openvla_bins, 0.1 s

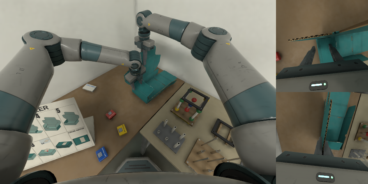R 42 -206 712, 3 66 75, 68 54 -50, 2. L -7 -49 728, 5 42 91, 73 -64 26, 61. Base. Head -2 50. Camera 627, 0 -64 -77

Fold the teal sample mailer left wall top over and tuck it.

128 128 128 128 128 128 0 128 130 130 125 125 130 122 128 128 128 128 128
